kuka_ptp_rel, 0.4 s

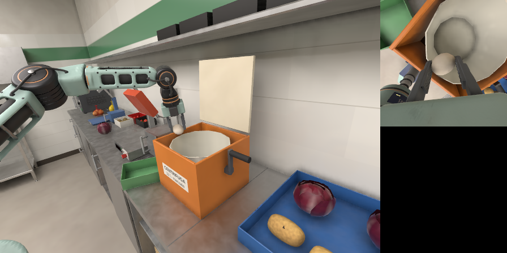R joints -42 58 -71 73 61 77 96, 710 99 286, 16 7 -98, 85 -51 11, 43. Torso joints 255. Camera 324 -502 562, 56 75 -35, 78 -62 -10

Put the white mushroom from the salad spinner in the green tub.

PTP_REL {A1 -13.32, A2 -2.21, A3 -2.69, A4 10.19, A5 3.09, A6 -5.64, A7 11.45}
GRIP(33.2)
